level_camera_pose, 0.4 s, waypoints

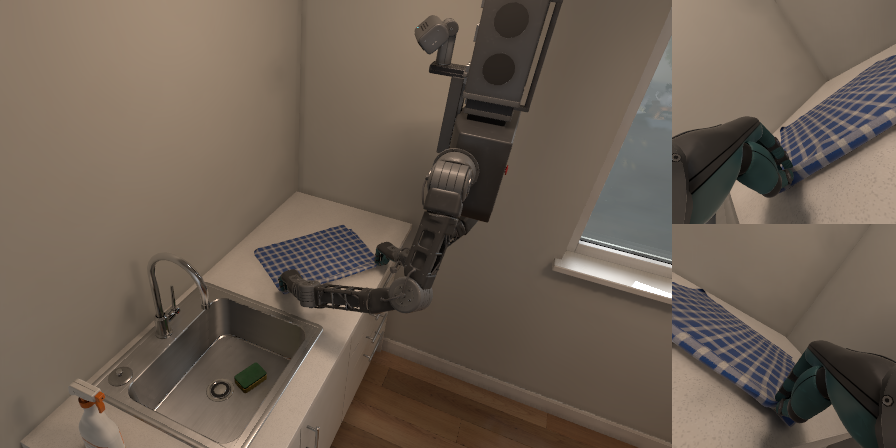R 240 1117 1426, -24 90 36, -49 -43 75, 0, tips 10 37 124, 18 48 125, 4 50 126, -12 47 122. L -97 1118 1240, -23 90 38, 44 44 -78, 0, tips 17 -44 122, 21 -58 125, 5 -53 124, -13 -52 121. Base. Camera 2060, 4 55 83, 100 -6 0
R560779606476590536451457575000t500500500i500500500m500500500r500500500 L476779560477590538544544422000t500500500i500500500m500500500r500500500 B500500500

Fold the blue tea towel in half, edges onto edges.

R561782604476590536451457575000t507524491i502488496m501492496r500501500 L477782557477590538544544422000t500487494i499513495m499502499
